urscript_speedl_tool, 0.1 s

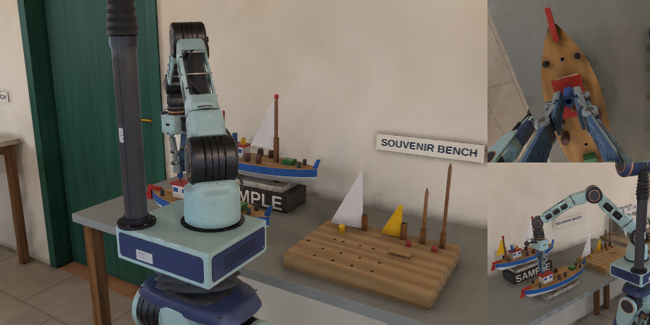R -225 455 1635, 0 100 0, 57 0 82, 18. Base. Camera 609, 0 26 97, 100 1 0

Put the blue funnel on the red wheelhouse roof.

speedl(in_tool([-0.002, -0.001, 0.023, 0.00, 0.00, 0.00]), a=5)
rq_move(238)
set_base([0.000, 0.000, 0.00])
